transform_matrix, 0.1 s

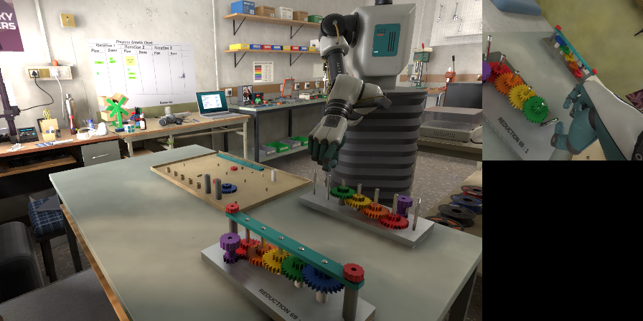R 568 -244 919, 5 -7 -100, 91 -40 7, 15, tips 17 25 106, 17 68 107, 7 44 74, -10 41 66, -21 39 60. Base. Camera 1265 -348 1160, -94 -16 -30, -16 99 -3
matrix: 0.403 0.914 0.046 0.568 0.914 -0.399 -0.071 -0.244 -0.047 0.070 -0.996 0.919; gripper: 0.015; thumb: 0.017 0.025 0.106; index: 0.017 0.068 0.107; middle: 0.007 0.044 0.074; ring: -0.010 0.041 0.066; little: -0.021 0.039 0.060
base: 0.000 0.000 0.000

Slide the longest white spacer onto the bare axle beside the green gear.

matrix: 0.403 0.914 0.045 0.566 0.914 -0.399 -0.072 -0.245 -0.047 0.070 -0.996 0.920; gripper: 0.016; middle: 0.007 0.044 0.073; little: -0.021 0.040 0.059
